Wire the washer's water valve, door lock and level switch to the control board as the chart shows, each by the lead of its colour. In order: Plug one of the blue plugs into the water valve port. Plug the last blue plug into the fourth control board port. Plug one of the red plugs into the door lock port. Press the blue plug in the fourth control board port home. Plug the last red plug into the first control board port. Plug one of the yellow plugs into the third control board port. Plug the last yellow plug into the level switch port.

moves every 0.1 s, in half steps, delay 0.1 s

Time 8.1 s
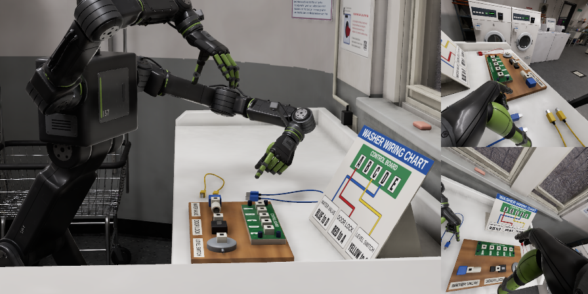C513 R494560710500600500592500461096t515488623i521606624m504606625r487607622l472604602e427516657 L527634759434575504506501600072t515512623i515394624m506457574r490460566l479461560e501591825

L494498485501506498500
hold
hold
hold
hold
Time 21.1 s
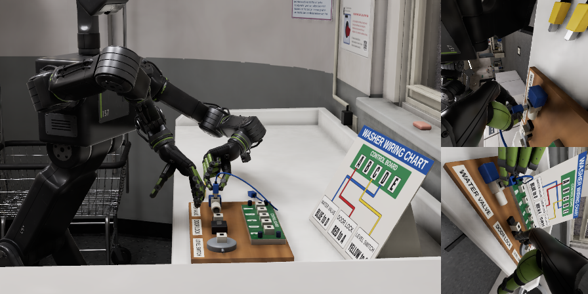C513 R470633684484581444598521503096t515488623i521606624m504606625r487607622l472604602e439545648 L495635722499562422600499498003t517465625i515440626m506455563r490457556l478458551e493608825

L496506501
L498506500
L498506499500502500500
hold
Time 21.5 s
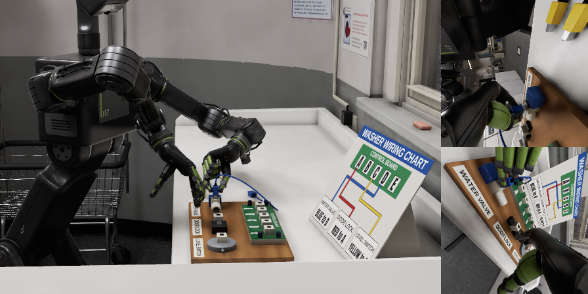C513 R470633684484581444598521503096t515488623i521606624m504606625r487607622l472604602e439545648 L495636722499562422600499498003t516465624i515440626m506455563r490457556l478458551e492609825

Lt502478492i504523491
L496502501t503474489i505526488
Lt504471487i506529486
Lt505466483i507534482
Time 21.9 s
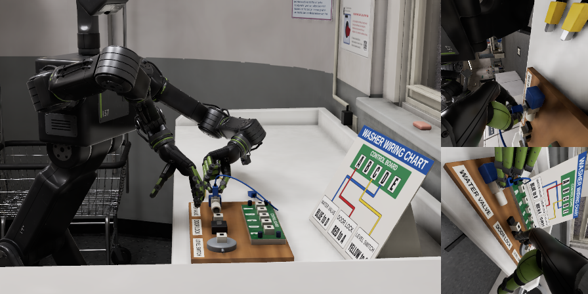C513 R470633684484581444598521503096t515488623i521606624m504606625r487607622l472604602e439545648 L495637722499562422600499498002t516465624i516440625m506455563r490457556l478458551e492609824

L498504500t505463480i508537479
L498508500t505463481
L498508500
L498508500
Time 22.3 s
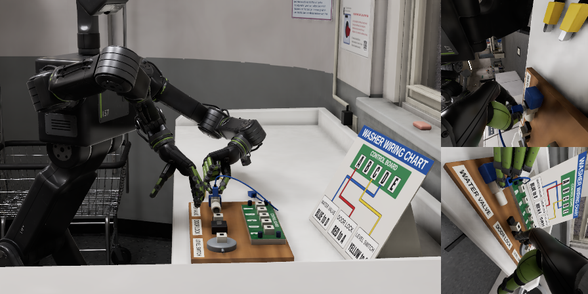C513 R470633684484581444598521503096t515488623i521606624m504606625r487607622l472604602e439545648 L495637722499562422600499498002t516464624i516440625m506455563r490457556l478458551e492609824

L498510500
L498512500
L496512501
L496512501
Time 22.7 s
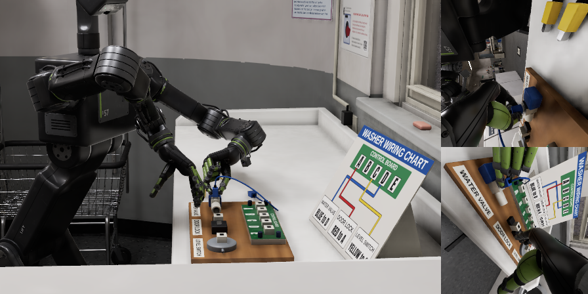C513 R470633684484581444598521503096t515488623i521606624m504606625r487607622l472604602e439545648 L495638722499562421600499498002t515464624i516440625m506455563r490457556l478458551e492610824

hold
L496512499
hold
hold
